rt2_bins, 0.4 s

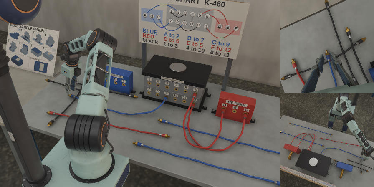R 533 443 910, 3 23 -97, 99 -13 -1, 27. Base. Camera -427 -351 1782, 74 29 -61, 37 -93 0

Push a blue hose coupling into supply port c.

0 127 122 102 127 127 128 205 128 128 128
